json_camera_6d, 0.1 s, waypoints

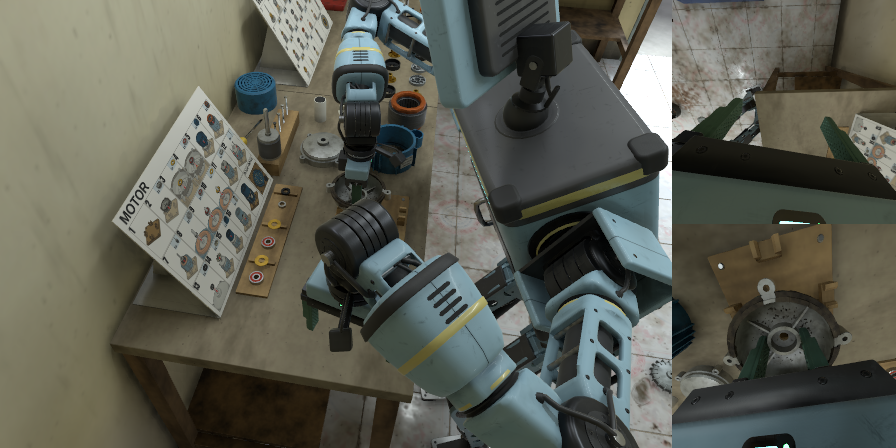R 51 -69 1202, -1 68 74, -17 72 -67, 42. L 21 156 731, -1 67 74, -91 -31 28, 110. Base. Camera 927, 1 -67 -74
{"right": {"position": [0.051, -0.069, 1.202], "rotation": [0.985, 0.130, -0.112, -0.172, 0.724, -0.668], "gripper": 0.042}, "left": {"position": [0.021, 0.156, 0.731], "rotation": [-0.420, 0.669, -0.613, -0.907, -0.315, 0.279], "gripper": 0.110}, "base": [0.000, 0.000, 0.000]}

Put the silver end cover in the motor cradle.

{"right": {"position": [0.074, -0.061, 1.202], "rotation": [0.986, 0.127, -0.110, -0.168, 0.724, -0.669], "gripper": 0.032}, "left": {"position": [0.021, 0.156, 0.731], "rotation": [-0.424, 0.666, -0.614, -0.906, -0.321, 0.277], "gripper": 0.110}, "base": [0.000, 0.000, 0.000]}
